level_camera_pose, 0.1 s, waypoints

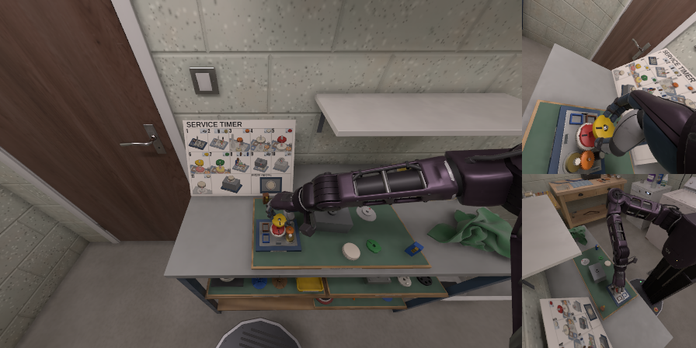R 54 454 274, 0 100 0, -83 0 56, 33, tips 12 16 104, 20 61 105, 5 62 105, -9 36 47, -18 35 42. Base. Camera 573, 0 70 72, 100 0 0
R513614319500600500417500556033t500500500i500500500m500500500r500500500l500500500 B500500500

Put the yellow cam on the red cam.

R513614319500600500417500556019t503526492i498486497m501487496r501499501l501499501
